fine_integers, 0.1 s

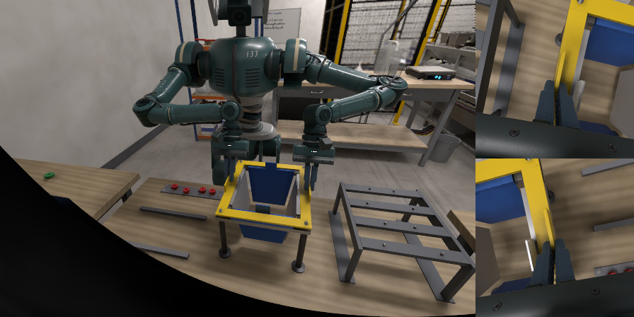R 425 45 202, 38 1 -92, 2 -100 0, 5. L 421 292 202, 40 1 -92, 2 -100 0, 5. Base. Camera 963 224 613, -83 -23 -52, -25 97 -4
42479,4464,20187,-30738,-262,-6124,460,42072,29158,20238,-30717,-306,-6354,460,0,0,0

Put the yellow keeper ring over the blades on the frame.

42459,4554,20187,-30738,-262,-6123,1660,42124,28965,20139,-30717,-306,-6354,1660,-21,18,0
